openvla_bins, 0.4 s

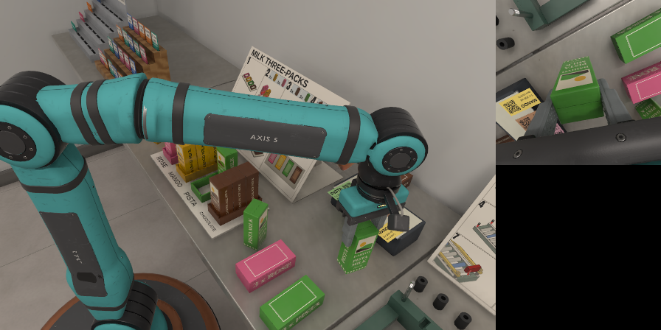R 217 135 682, -1 76 65, -94 22 -26, 48. Base. Camera 694, 0 -77 -64

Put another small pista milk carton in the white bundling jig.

108 74 106 127 146 142 102 128 128 128
